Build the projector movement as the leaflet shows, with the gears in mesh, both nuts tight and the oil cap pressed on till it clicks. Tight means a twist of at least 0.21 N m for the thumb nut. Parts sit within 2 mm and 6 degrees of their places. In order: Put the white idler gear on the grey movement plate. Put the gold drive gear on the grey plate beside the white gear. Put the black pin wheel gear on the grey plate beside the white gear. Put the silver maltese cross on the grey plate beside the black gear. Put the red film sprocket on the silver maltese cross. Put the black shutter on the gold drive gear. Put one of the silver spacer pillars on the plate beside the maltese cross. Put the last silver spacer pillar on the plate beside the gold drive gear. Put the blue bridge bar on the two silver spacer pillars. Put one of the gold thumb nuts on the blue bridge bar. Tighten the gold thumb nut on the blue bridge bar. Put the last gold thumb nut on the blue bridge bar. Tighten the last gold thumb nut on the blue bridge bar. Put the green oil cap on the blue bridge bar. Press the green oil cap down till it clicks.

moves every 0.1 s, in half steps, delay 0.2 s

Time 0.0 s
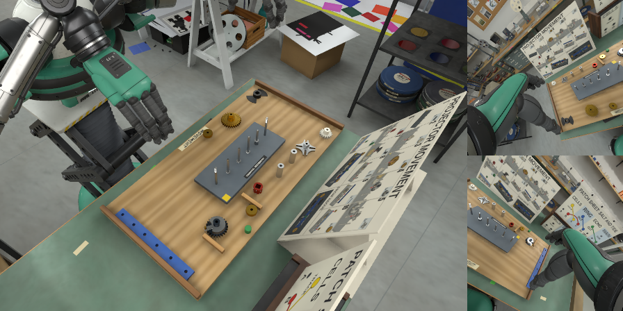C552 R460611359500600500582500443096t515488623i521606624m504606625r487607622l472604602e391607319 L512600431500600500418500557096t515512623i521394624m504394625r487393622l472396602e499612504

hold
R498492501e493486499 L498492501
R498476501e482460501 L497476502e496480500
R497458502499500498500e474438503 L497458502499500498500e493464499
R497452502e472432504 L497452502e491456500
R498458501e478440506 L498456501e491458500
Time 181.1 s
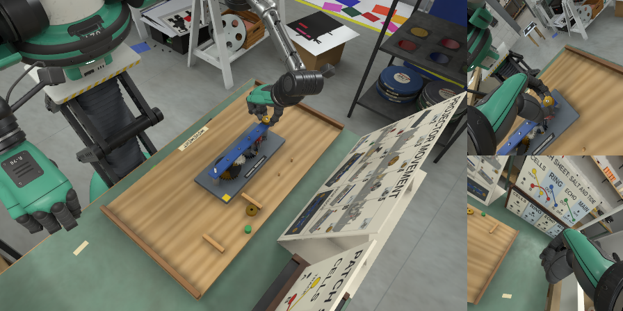C552 R439615311500600500571500430000t521544580i517548624m506544575r490540566l478538559e342595338 L524656403500600500559500419018t517472624i524437625m507439625r490457556l478458551e506594455

L503498500500488500500t500497499i500502499m500502499
L504498502500484500500t500501500i500499500m500499500
L501500502499480498500t500502500i499499500m501499500e504496507
L501500502499464498500t500502500i499498500m500499500
L501500502500448500500t500502500i500498500m500498500
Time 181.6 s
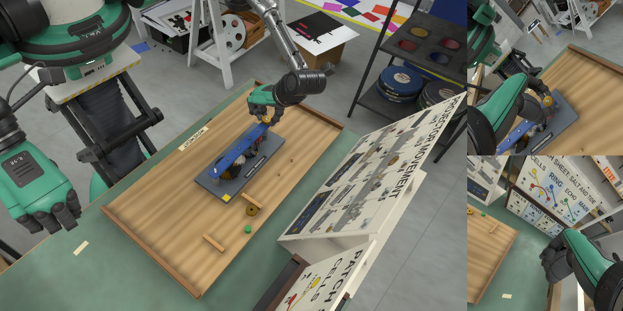C552 R439615311500600500571500430000t521544580i517548624m506544575r490540566l478538559e342595338 L524656403499600501564501423021t517473624i524436626m506437626r490457556l478458551e506594456

L501500502500436500500t500506500i500493500m500492499r500502502l500501502
L500500500500430500500t499505500m500491499r500501504l500501503e514500543
L500500500500426500500t499502500i500496500m500494499r500502507l501502506
L500498500500426500500m500499500
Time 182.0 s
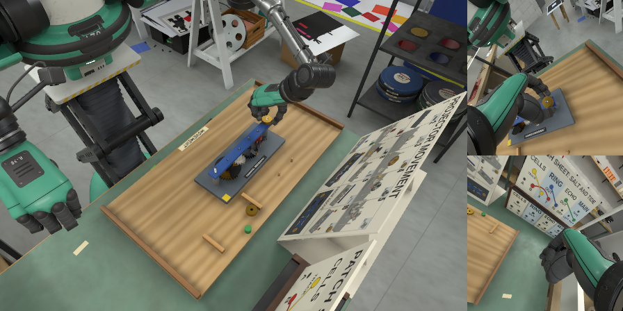C552 R440615311500600500571500430000t521544580i517548624m506544575r490540566l478538559e342595338 L524656404500600501586500449028t517476624i524433626m507433626r490457556l478458551e508595460

L498498501497428500500t499499500r500500504l500500503
L500498500497436500500r500500502l500500502e514494564
L500500500498460501500r500500502l500500502
L499498498498484501500l501501502
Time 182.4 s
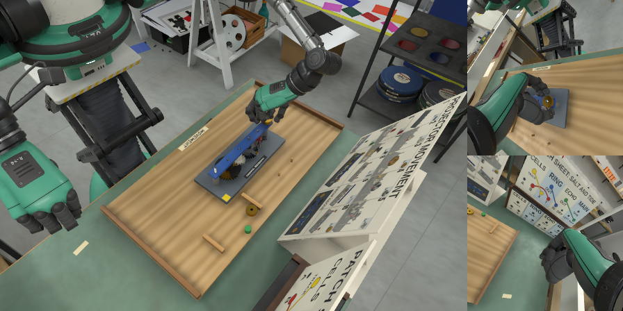C552 R440615311500600500571500430000t521544580i517548624m506544575r490540566l478538559e342595338 L524656403500600501600500499035t516478624i524428626m507428625r490459563l479460557e511595471

Lr500501502
hold
Lt500497500i500504500m500502500
Lt500495500i500506500m500505500
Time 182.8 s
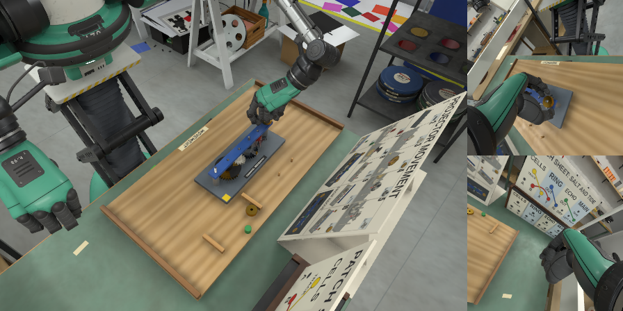C552 R439615311500600500571500430000t521544580i517548624m506544575r490540566l478538559e342595338 L524656403500600500599500517035t515478624i524428626m507428625r490459565l479461559e512594476

Li500506500
Lt500496500i500506500m500505500
Lt500496500i500506500m500505500
Lt500499500i500502499m500505500
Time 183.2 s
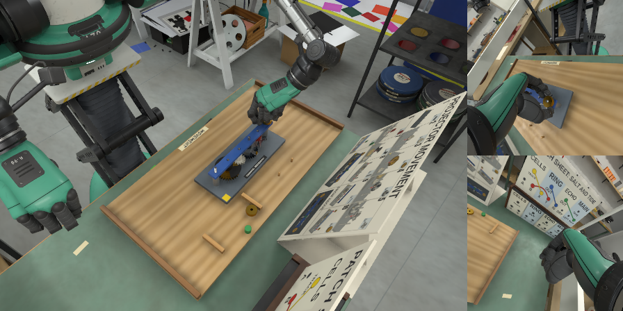C552 R440615311500600500571500430000t521544580i517548624m506544575r490540566l478538559e342595338 L524656403500600500599500517026t515474624i524434626m507432625r490460566l479461559e512594476

Lt500501500m500505500
Lt500492498i499506498m500502499
L500500500t501480494i498512497m499507496r500500497l500500498
Lt502475492i498514496m499509495
Lr500500497l501500497
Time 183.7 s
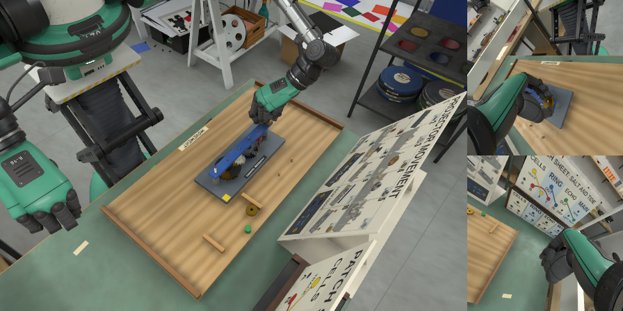C552 R439615311500600500571500430000t521544580i517548624m506544575r490540566l478538559e342595338 L524656403500600500599500517021t515473624i524437625m507436625r490460566l479461559e512594476

L500500500500508500500m500509496r500500497l501499497
L497500500500516500500i497513496r500500497
L497500500500518500500t503475491i497514495m500510496r500500497l500500498
L500500500500518500500t502471489i497516494m499511495r500500497l500500498
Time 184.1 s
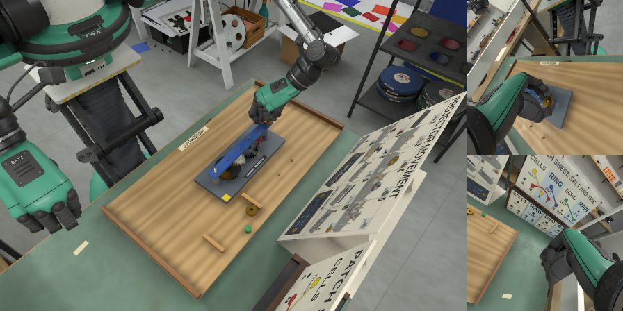C552 R440615311500600500571500430000t521544580i517548624m506544575r490540566l478538559e342595338 L524656403500600500599500513019t516472624i525438625m506437624r490460562l479460556e512594475

L500500500500520500500t502468487i497517494m499512495l500500498
L498500501502518499500r500499497l500499498
L498500501502518499500l500499498
L498500501500518500500t500469487i497518493
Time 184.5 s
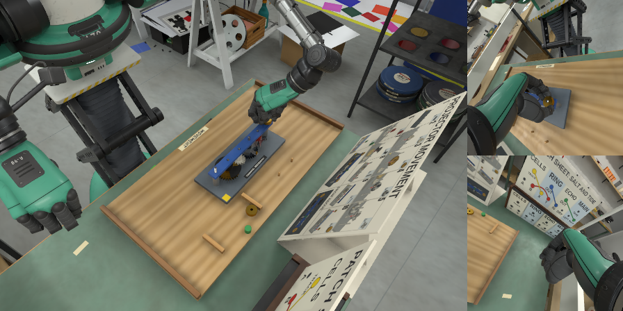C552 R440615311500600500571500430000t521544580i517548624m506544575r490540566l478538559e342595338 L524656403500600500600500500018t518471624i524437626m505438624r491460559l479460553e512595472

L498500501500518500500t498469487r499499499l500499499
L498500501500518500500
L498500501500518500500
L498500501500518500500t496469487r500498499
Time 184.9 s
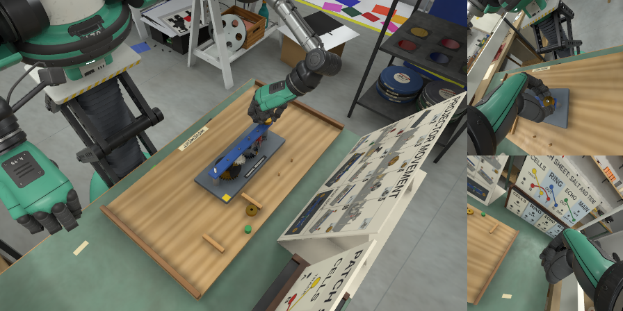C552 R440615311500600500571500430000t521544580i517548624m506544575r490540566l478538559e342595338 L524656403500600500599500488018t519471624i524437626m505439624r490459557l478459551e511595469

L498500501500518500500e496494483
L498500501500518500500
L498500501502518499500
L498500501502518499500
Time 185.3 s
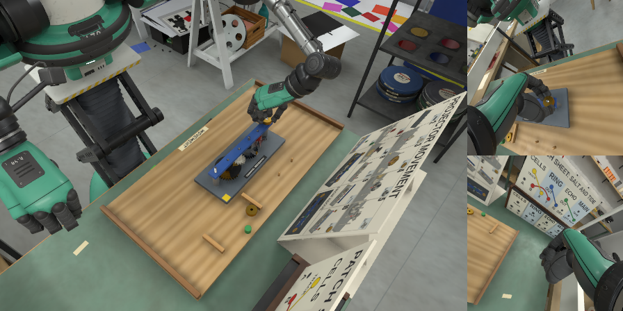C552 R440615311500600500571500430000t521544580i517548624m506544575r490540566l478538559e342595338 L524656403499600500597501476018t519471624i524437626m505439624r490457556l478459551e510595465

L498500501500518500500t494469487
L498500501500518500500
L498500501500518500500
L498500501500516500500
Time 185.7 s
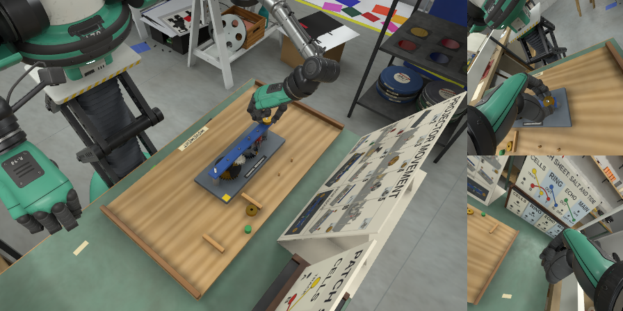C552 R440615311500600500571500430000t521544580i517548624m506544575r490540566l478538559e342595338 L524656403500600500594501465018t519471624i524437626m505439624r490457556l478459551e509595463

L498500501500512500500
Lt493469487
hold
hold
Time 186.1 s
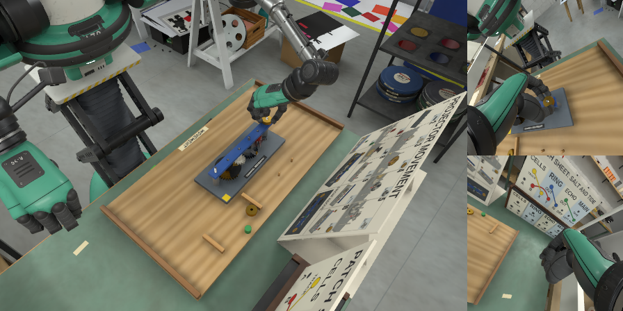C552 R440615311500600500571500430000t521544580i517548624m506544575r490540566l478538559e342595338 L524656403499600500590501456018t519471624i524437626m505439624r490457556l478459551e508595461

L498500501499496498500t495484495i498509497m501505498
L498500501499490498500t501500500i500501500m500501500
L500500500500484500500t500501500i500499500m500499500
L500500500500480500500t500501500i500498500m500498500
L501500502500466500500t499501500i500498500m500497500e509496524
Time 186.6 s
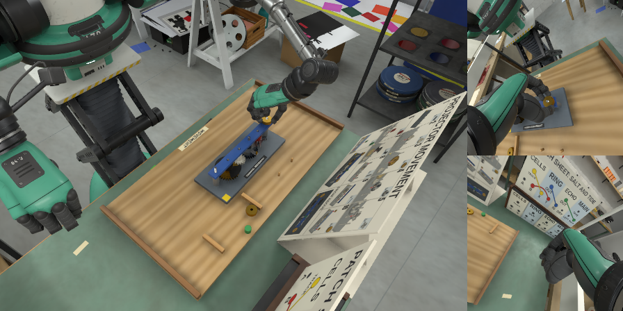C552 R440615311500600500571500430000t521544580i517548624m506544575r490540566l478538559e342595338 L524656403500600500592500460020t519472624i524437626m505439624r490457556l478459551e509595462

L501500502500450500500t500502500i500497500m500497500
L501498502500432500500t498506500i500493500m500493501r500502504l500501502
L498498501500426500500t498504500m501494501l500502505
L498498501498450501500t497502500r500502507e509494549
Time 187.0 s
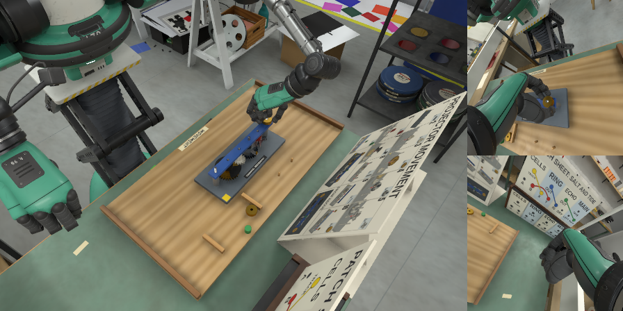C552 R440615311500600500571500430000t521544580i517548624m506544575r490540566l478538559e342595338 L524656403500600501599500483025t519475625i524434626m505436625r490457556l478459551e510595467

Li500499500m501498500
Ll501500502
L499500498500500500500r500500502
L500500500m500499500r500500502l500500502
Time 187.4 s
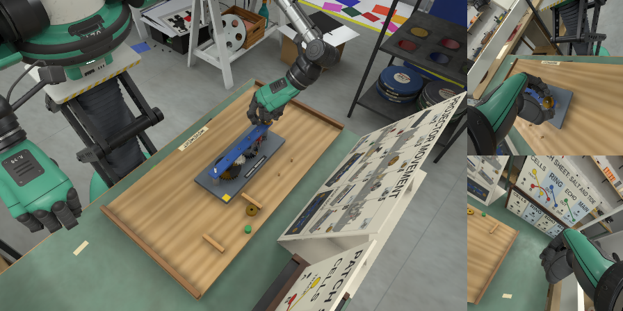C552 R440615311500600500571500430000t521544580i517548624m506544575r490540566l478538559e342595338 L524656403500600500598500518034t516478625i524428626m506430625r490459562l478461556e512594476

Lt499497500i500505500m500503500r500500503l500500503
Lt499494500i500507500m500505500r500500502
Li500507500
Lt500495500i500507500m500505500
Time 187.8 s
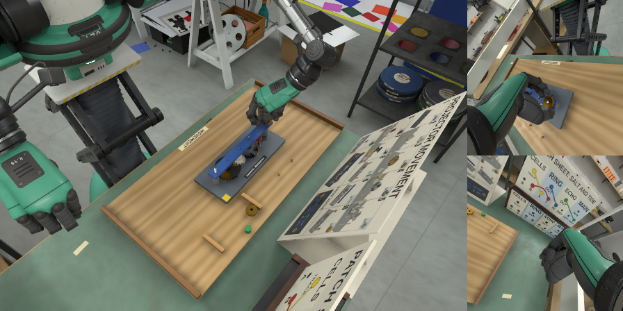C552 R440615311500600500571500430000t521544580i517548624m506544575r490540566l478538559e342595338 L524656403500600500598500519033t515478625i524429626m506429625r490460565l478461558e512594476

Lt500500499i500507500m500505500
Lt500501500m500505500
Lt500497500i499504499m500501500
L503500500t501484497i498508497m500504498r500500498l501500499
